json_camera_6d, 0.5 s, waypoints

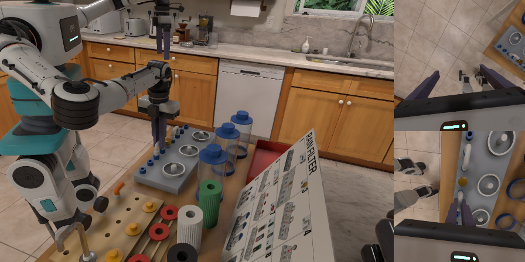R -131 46 873, -6 88 47, 93 22 -30, 11. L -159 -363 1172, -5 88 47, 35 45 -82, 128. Base. Camera 536, 5 -88 -47
{"right": {"position": [-0.131, 0.046, 0.873], "rotation": [0.370, -0.422, 0.828, 0.927, 0.224, -0.300], "gripper": 0.011}, "left": {"position": [-0.159, -0.363, 1.172], "rotation": [0.934, -0.125, 0.334, 0.353, 0.454, -0.818], "gripper": 0.128}, "base": [0.000, 0.000, 0.000]}

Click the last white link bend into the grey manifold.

{"right": {"position": [-0.132, 0.048, 0.873], "rotation": [0.367, -0.420, 0.830, 0.928, 0.224, -0.297], "gripper": 0.000}, "left": {"position": [-0.158, -0.362, 1.172], "rotation": [0.934, -0.124, 0.334, 0.353, 0.455, -0.817], "gripper": 0.128}, "base": [0.000, 0.000, 0.000]}
